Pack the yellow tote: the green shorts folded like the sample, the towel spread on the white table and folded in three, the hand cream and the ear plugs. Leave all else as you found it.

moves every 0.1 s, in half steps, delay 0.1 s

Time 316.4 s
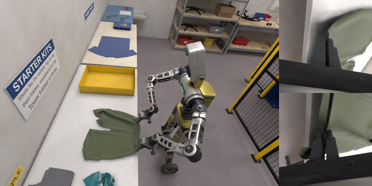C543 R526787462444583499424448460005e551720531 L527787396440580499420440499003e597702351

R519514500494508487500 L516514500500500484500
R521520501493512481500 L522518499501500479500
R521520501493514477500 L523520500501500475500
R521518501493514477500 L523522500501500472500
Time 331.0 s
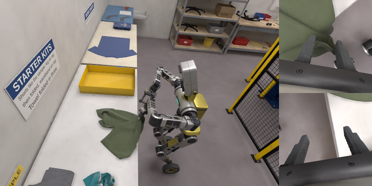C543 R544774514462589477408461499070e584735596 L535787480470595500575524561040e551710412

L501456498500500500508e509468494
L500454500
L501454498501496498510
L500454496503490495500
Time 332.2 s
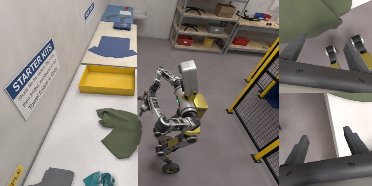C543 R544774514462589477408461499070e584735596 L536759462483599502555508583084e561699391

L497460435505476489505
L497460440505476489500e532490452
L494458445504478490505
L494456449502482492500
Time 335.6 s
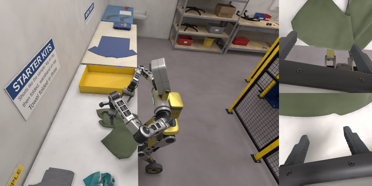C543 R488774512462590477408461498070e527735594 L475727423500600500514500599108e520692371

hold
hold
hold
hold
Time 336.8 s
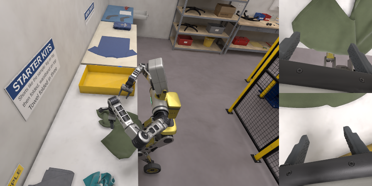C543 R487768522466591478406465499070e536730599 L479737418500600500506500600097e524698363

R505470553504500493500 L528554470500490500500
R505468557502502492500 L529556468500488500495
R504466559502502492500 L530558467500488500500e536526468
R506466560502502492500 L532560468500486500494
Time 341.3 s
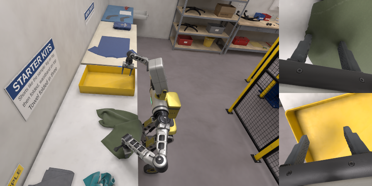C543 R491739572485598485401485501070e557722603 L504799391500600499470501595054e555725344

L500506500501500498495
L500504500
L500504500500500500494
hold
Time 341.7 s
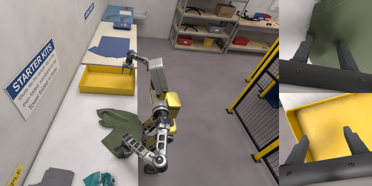C543 R491739572485598485401485501070e557722603 L504799391500600499470501595043e555725344

L502504501502500501494
hold
L500506500501500498494
hold
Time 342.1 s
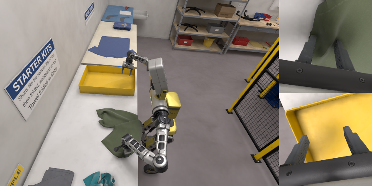C543 R491739572485598485401485501070e557722603 L504799391500600499470500595032e555725344

L500504500500500500494
hold
L500504500502500501495
hold
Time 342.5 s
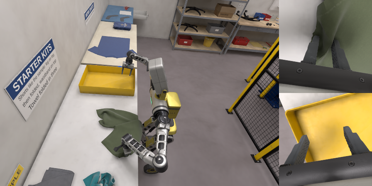C543 R491739572485598485401485501070e557722603 L504799391500600499470501595022e555725344

L500506500501500498493
hold
L500506500500500500495
hold
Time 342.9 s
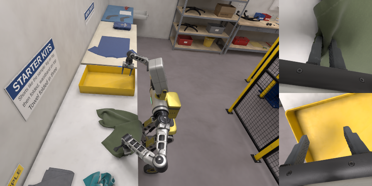C543 R491739572485598485401485501070e557722603 L504799391500600499470501595012e555725344

L501506498500500500495
hold
hold
hold
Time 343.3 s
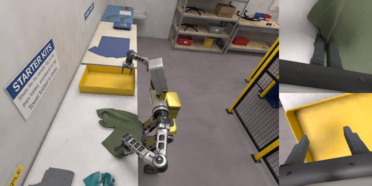C543 R491739572485598485401485501070e557722603 L504799392500600499470500596007e555725344

hold
hold
hold
hold
hold
hold
hold
hold
hold
hold
hold
hold
hold
hold
hold
hold
hold
hold
hold
hold
hold
hold
hold
hold
hold
L501508498
hold
hold
L501506498
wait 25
L501490503
L498476508502498501500
L494466513
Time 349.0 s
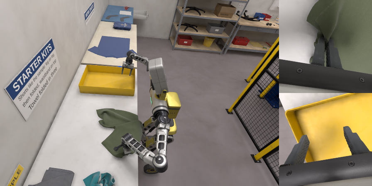C543 R491739572486598485401485501070e557722603 L503796392499600500470500595005e555725344

L493460515502500504500
L494456517
L493454519502500504500
L491454523
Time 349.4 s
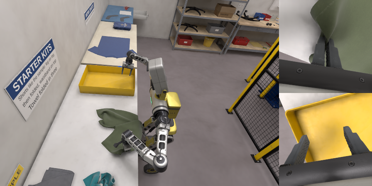C543 R491739572485598485401485501070e557722603 L502787396497600501470498595005e554724345

L490454524503500502500
L489454526502500504500
L488452528
L488452530501500503500
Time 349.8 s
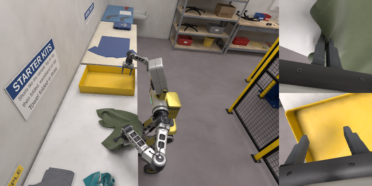C543 R491739571485598485401485501070e557722603 L500777401495600503470496595005e550721346

L485450533500502504500
L484450534498504503500e460468515
L481448538498504503500
L481448542495504504500
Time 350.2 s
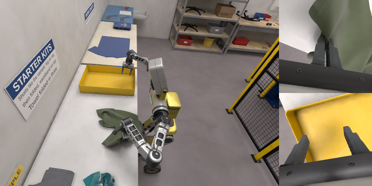C543 R491739572485598485401485501070e557722603 L496766409492600502472496596005e542715349

L480450544495504504500
L479452546497506505500
L478454547498506503500
L477456549498504503500
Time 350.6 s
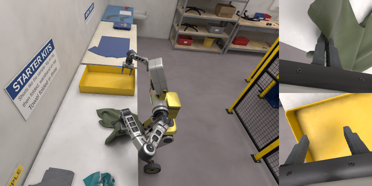C543 R491739571485598485401485501070e557722603 L492756419489599499476498597005e531707355

L477460549497504505500
L479466550497504505500e459466543
L479472550497504505500e463464545
L479478550497506505500
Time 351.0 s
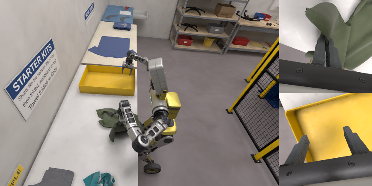C543 R491739572485598485401485501070e557722603 L487748429486599497478500598005e521700364

L479480550497508505500
L478480552498508508500
L478482552498508508500
L479484550498506508500
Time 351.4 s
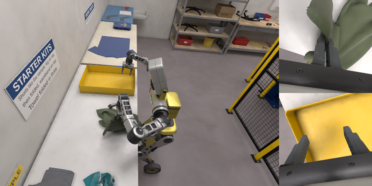C543 R491739572485598485401485501070e557722603 L482744440481598495484502599005e514695374

L480486549497506505500
L481488547497506505500
L482490545499506506500e485482544
L483492543499506506500
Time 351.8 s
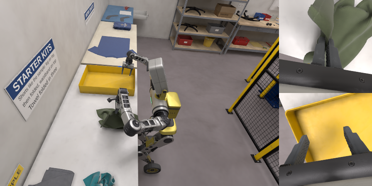C543 R491740572486598485401486501070e557722603 L477741450477597494488503599005e509692384

L484494542499506506500
L485496540499506506500
L485496536498504503500
L491498523499502502500
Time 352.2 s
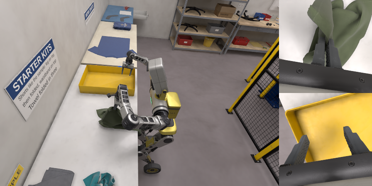C543 R491739572485598485401485501070e557722603 L474740459474596493492505600005e506690393

hold
hold
hold
hold
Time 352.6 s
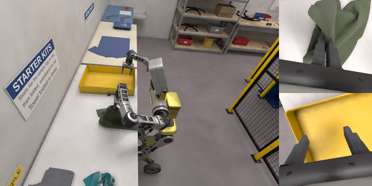C543 R491739571485598485401485501070e557722603 L474740460473596493492505600005e506690393

hold
hold
hold
hold
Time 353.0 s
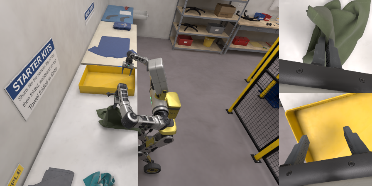C543 R491739572485598485401485501070e557722603 L474740460473596493492505600005e506690393

hold
hold
hold
hold
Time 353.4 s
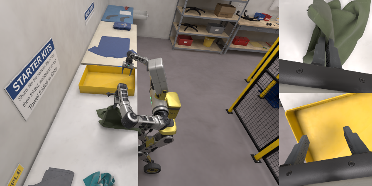C543 R491739572485598485401485501070e557722603 L474740460473596493492505600005e506690393

hold
hold
hold
hold
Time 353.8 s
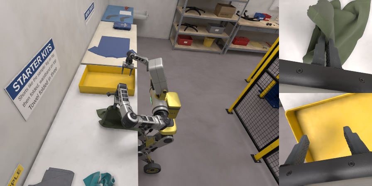C543 R491739572485598485401485501070e557722603 L474740460473596493492505600005e506690393

hold
hold
hold
hold
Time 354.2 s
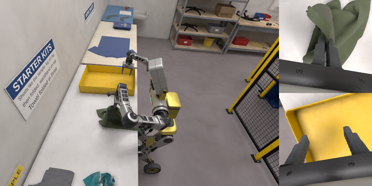C543 R491739572485598485401485501070e557722603 L474740460473596493492505600005e506690393

hold
hold
hold
hold
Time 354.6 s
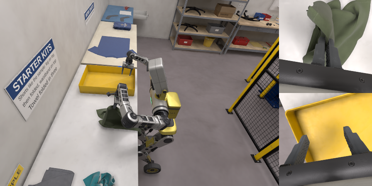C543 R491739572485598485401485501070e557722603 L474740460473596493492505600005e506690393

hold
hold
hold
hold
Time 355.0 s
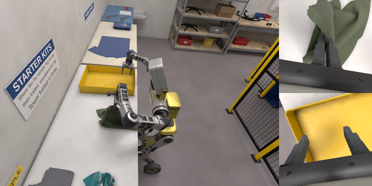C543 R491739572485598485401485501070e557722603 L474740460473596493492505600005e506690393

hold
hold
hold
hold
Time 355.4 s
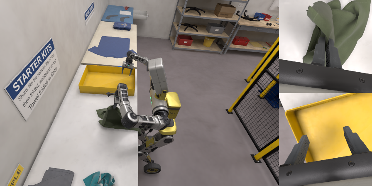C543 R491739572485598485401485501070e557722603 L474740460473596493492505600005e506690393

hold
hold
L492504516499502502500
L486508534498504503500
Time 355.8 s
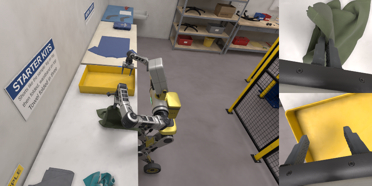C543 R491739571485598485401485501070e557722603 L473741461473596493492505600005e505690395

L482512545497506505500
L481514547496506507500
L481518550496506507500
L479520553496506507500
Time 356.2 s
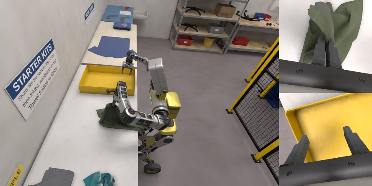C543 R491739572485598485401485501070e557722603 L469744471469595492496508600005e502691405

L478524555496506507500
L475526555496506507500
L475530555495506509500
L478532555496508510500
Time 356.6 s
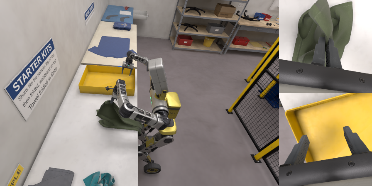C543 R491739572485598485401485501070e557722603 L464750483464593489500511599005e499694418

L479536553496508510500
L479538550498508508500
L480542549496506507500
L481544547496506507500
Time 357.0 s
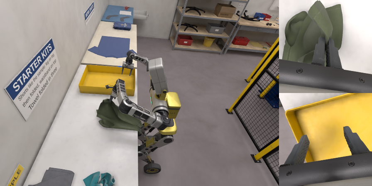C543 R491739571485598485401485501070e557722603 L459758493459590489505515599005e498699430

L480548544498506508500
L481550542498506508500
L483552539498504508500
L484554537498504508500
